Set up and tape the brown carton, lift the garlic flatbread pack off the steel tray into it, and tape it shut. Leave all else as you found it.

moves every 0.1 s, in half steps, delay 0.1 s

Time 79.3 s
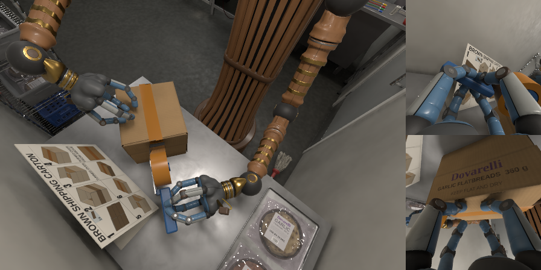C563 R445645342566575497557454568050t500466678i536500679m500536679r464500679e418571445 L488654263404495474499402519017t500518674i517514674m505482675r486486672e613670368

L496504505498500499500t498480487m498531479e503496490
L504490489494500498500t498480486
L509472469492502498500t498480486
Ri521496505 L515458450492500498500t498480487i470467477m498531479
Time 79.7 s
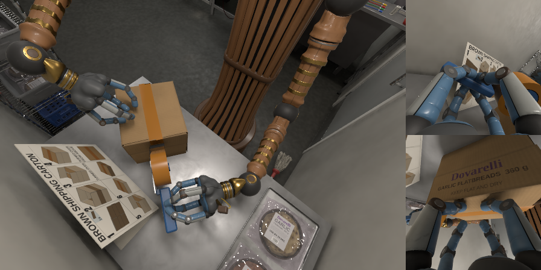C563 R445645342566575497556454568051t500465678i536500679m500536679r464500679e418571445 L488654262403495475498403524017t500518674i517514673m504482675r486486673e614668365

Rt500486505 L518450441490500497500t498480487
L519442437489500496500t498480487
Rt500486505 L519436432489500496500t498480487m497531479
Rt500486505 L519434431489500496500t499480487
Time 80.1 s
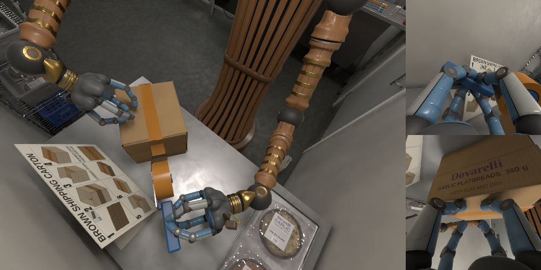C563 R445645342566575497556454568051t500465678i536500679m500536679r464500679e418571445 L492643248403496475496406534017t500518674i516514673m504482675r486486673e614661352

L516446446490500497500t499480486m497531478
Rt500487505 L508472475t499480486m496531478
L501492496
hold
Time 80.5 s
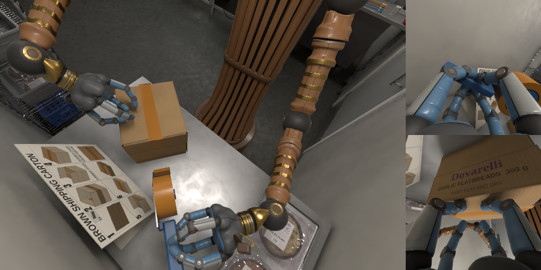C563 R445645342566575497557454568050t500465678i536501679m500536679r464500679e418571445 L495634239403496476494408540017t500518674i516514673m504482675r485486673e614656345

Ri521495506
hold
Ri521494506
L499498502t499480487m495532478
Ri520494505
hold
L499498502
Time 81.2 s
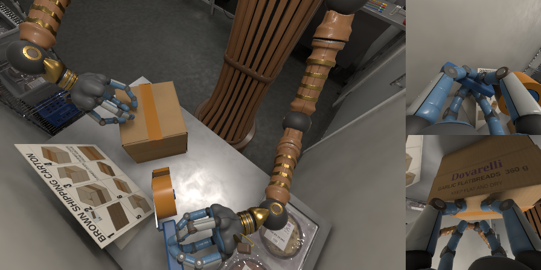C563 R445645342566575497557454568051t500465678i536501679m500536679r464500679e418571445 L495634239403496476494408540017t500518674i516514673m503482675r485486673e614656346

Lt499480486i471467477m494532477
R501518502t500485505i522494505m500502500r498500500 L499500504502500499500
R501504502t500482504i525494504m500504500r496500500 L505516516499500477500
R501488504t500481504i526494504 L514536529494502452500
R501474504t500483503i524495503r497500500e502492494 L520544537492506437500e538480472
R499464504t500490502e502486494 L521548542492508431500e529466459
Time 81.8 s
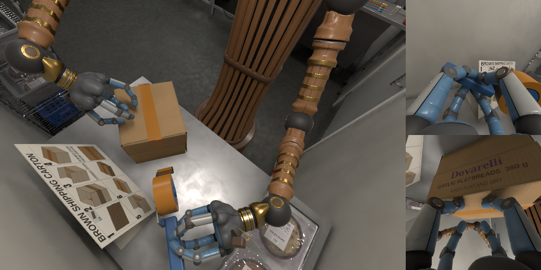C563 R445643342566575497556453568067t500452681i548497681m500539679r461500679e418569446 L496641243405519476472415544017t500518674i516514673m503482675r485486673e620655344

R485458514503512490500t500504499i508499501e495510515 L526552544495512427500t500479486m493532477r526533479
R467458532508528481500t500512498i488504498e486532538 L531556549500514427500
R449462545513538472500t500512497i481505497e485534556 L535558550500518427500
R442462551517544465500t500508498i482504497e487546563 L535558549501522427500
